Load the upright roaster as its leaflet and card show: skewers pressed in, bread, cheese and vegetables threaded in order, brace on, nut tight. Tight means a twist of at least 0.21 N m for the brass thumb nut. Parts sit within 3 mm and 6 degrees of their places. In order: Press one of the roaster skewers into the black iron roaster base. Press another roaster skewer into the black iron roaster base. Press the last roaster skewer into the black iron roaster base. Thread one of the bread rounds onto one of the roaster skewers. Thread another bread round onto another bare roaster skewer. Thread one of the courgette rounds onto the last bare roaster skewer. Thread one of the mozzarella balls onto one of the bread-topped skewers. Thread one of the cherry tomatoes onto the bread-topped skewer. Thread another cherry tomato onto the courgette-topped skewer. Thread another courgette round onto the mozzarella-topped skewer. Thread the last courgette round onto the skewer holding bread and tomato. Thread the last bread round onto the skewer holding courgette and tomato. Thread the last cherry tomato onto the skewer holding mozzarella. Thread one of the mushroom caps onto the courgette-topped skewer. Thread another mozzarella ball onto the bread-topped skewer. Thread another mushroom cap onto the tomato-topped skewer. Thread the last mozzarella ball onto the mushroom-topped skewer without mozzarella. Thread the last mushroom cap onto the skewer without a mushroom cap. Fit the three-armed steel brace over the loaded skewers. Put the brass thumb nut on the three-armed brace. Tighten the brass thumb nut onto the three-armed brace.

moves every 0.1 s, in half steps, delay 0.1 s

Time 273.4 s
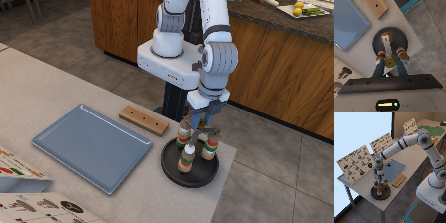C545 R533630365500600499590500543032e519525444

hold
R500504502502500500500
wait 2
R500504502500498500514
R500504502500498500510
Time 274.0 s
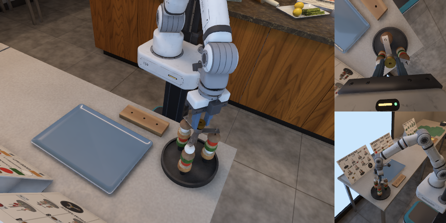C545 R533630365500600499591500542032e519525444

hold
hold
R500498500
R500496500500494500500
R500496502500484500500
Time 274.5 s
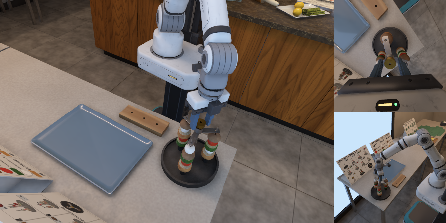C545 R533630366500600499590500543042e519525444

R500496502500474500500
R500498502500464500500
R500500500500452500500
R500500500500440500500
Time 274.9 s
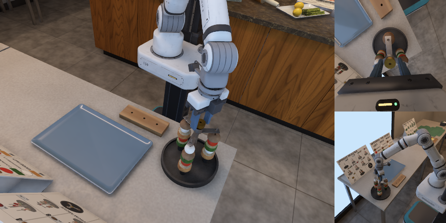C545 R533630366500600499579500561042e519525445

R500500500500428500500
R502500500500416500500
R502500500500406500500
R500500500500396500500
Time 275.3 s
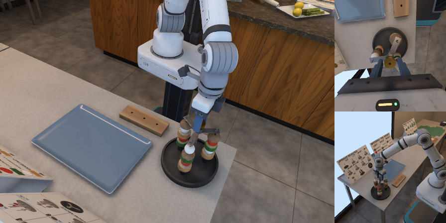C545 R533630366500600499544500590042e519525445

R498500500500392500500
R498500500500392500500
R500500500500392500500
R500500500500392500500
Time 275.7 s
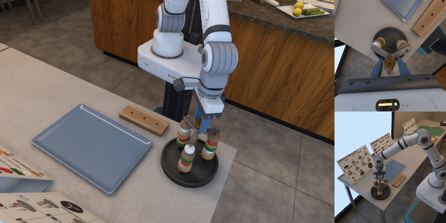C545 R532630365501600500462501592042e519525445

R500500500500392500500
R500500500500392500500
R500500500500392500500
R500500500500390500500
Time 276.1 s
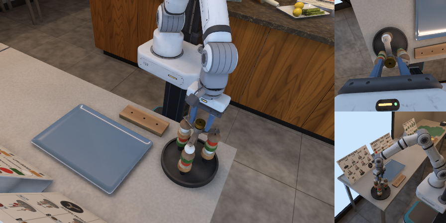C545 R532630365501600500408501539042e519525444

R500500500500390500500
R500500500500392500500
R500498500500392500500
R500498502500392500500
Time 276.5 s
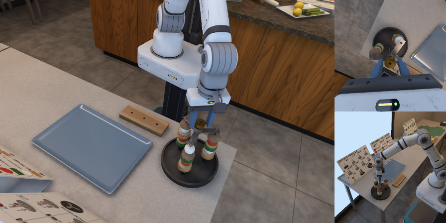C545 R533630365501600501404501473042e519525444

R500500502500392500500
R502500500500392500500
R502500500498390500500
R500500500498390500500
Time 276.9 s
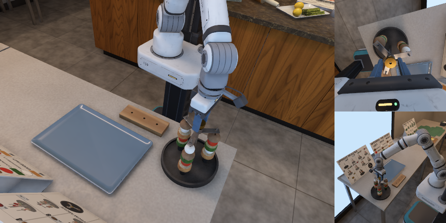C545 R533630365500600501459501409042e519525444

R498500502500392500500
R498500500500392502500
R500500500500392500500
R500500500500392500500
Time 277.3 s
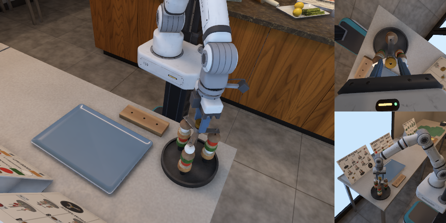C545 R533630365499600500525500403042e519525444

R500500500500400500500
R500502498500410500500
R502500500500422500500
R500500500500432500500
